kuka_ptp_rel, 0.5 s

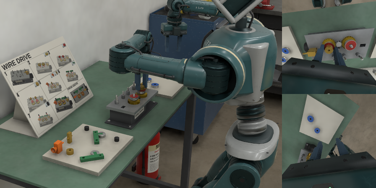R joints 106 73 -93 115 -80 99 -87, 387 -332 187, 0 0 -100, -77 -64 0, 45. L joints 91 5 -93 88 -89 87 64, 418 -57 100, 0 0 -100, 33 94 0, 32. Torso joints 405. Base. Camera -234 1415 791, 37 -83 -41, -91 -42 3

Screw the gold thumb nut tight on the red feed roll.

L: PTP_REL {A1 0.22, A2 0.09, A3 -0.29, A4 0.15, A5 0.13, A6 -0.38, A7 56.18}
